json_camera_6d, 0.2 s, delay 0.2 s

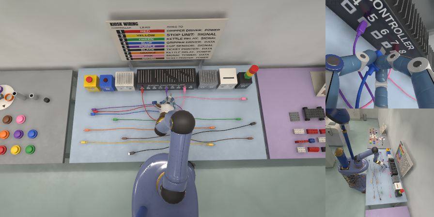R 45 -65 1219, 21 -70 68, 91 -11 -40, 5, tips 0 -14 145, 2 1 140, -12 10 146. Base. Camera 1264, 0 -26 -97
{"arm": {"position": [0.045, -0.065, 1.219], "rotation": [-0.358, -0.703, -0.614, 0.910, -0.115, -0.399], "gripper": 0.005, "thumb": [0.000, -0.014, 0.145], "index": [0.002, 0.001, 0.140], "middle": [-0.012, 0.010, 0.146]}, "base": [0.000, 0.000, 0.000]}

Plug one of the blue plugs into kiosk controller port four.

{"arm": {"position": [-0.014, -0.089, 1.272], "rotation": [-0.458, -0.591, -0.664, 0.889, -0.308, -0.339], "gripper": 0.000, "thumb": [0.000, 0.003, 0.135], "index": [-0.006, -0.005, 0.134], "middle": [0.008, -0.007, 0.132]}, "base": [0.000, 0.000, 0.000]}
